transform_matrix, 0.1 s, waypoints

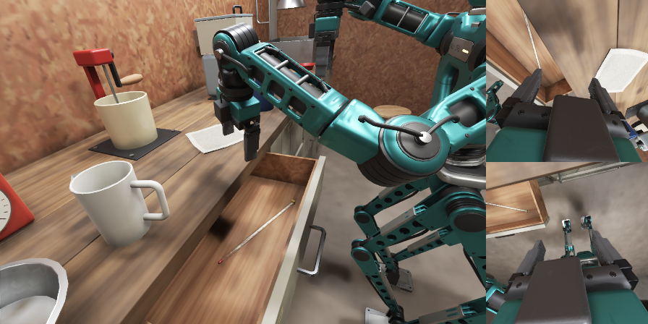R 403 72 338, 0 0 -100, 0 -100 0, 94. L 539 368 231, 18 -20 -96, 80 -54 26, 94. Camera 311 781 462, 40 -75 -52, -90 -43 -8
right matrix: 1.000 -0.001 0.001 0.403 -0.001 -1.000 0.001 0.072 0.001 -0.001 -1.000 0.338; gripper: 0.094
left matrix: 0.576 0.798 0.175 0.539 0.815 -0.543 -0.204 0.368 -0.068 0.260 -0.963 0.231; gripper: 0.094

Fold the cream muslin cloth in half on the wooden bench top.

right matrix: 1.000 0.000 0.000 0.403 0.000 -1.000 0.001 0.072 0.000 -0.001 -1.000 0.338
left matrix: 0.565 0.803 0.189 0.565 0.823 -0.535 -0.188 0.324 -0.050 0.262 -0.964 0.246
